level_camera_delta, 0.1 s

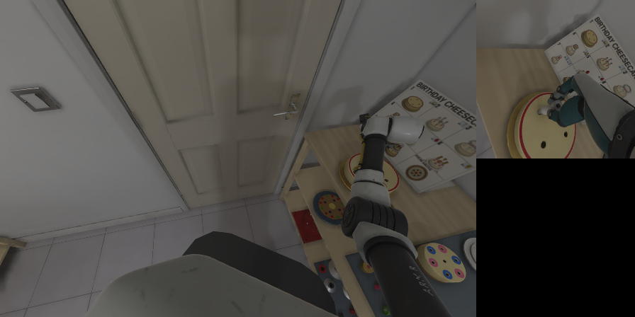R 536 552 452, 2 100 0, 68 -1 73, 10, tips 15 29 124, 24 51 126, 6 56 125, -10 43 56, -22 41 51. Base. Camera 695, 0 80 59, 100 0 0

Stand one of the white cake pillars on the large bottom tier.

R500504500501500500490t501511497i499494498m500493497r500500500l501499501 B500500500
